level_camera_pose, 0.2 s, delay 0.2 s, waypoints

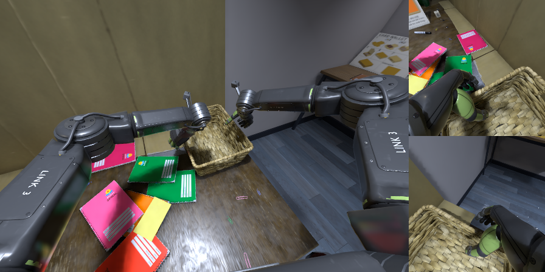R 148 477 557, -44 86 25, 84 28 47, 70, tips 15 4 125, 21 89 126, 4 89 125, -12 90 122, -27 92 108. L -93 483 460, 13 86 49, 93 -28 23, 70, tips 15 -4 124, 21 -89 126, 4 -89 125, -12 -90 122, -27 -92 108. Base. Head -8 46. Camera 1352, 0 72 69, 100 0 0
R537619389456586525584528547070t500500500i500500500m500500500r500500500l500500500 L477621365513586549593472523070t500500500i500500500m500500500r500500500l500500500 B500500500 E500500

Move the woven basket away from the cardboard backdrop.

R536627389456586526584529546069 L476627364514586549594472522069 E501500
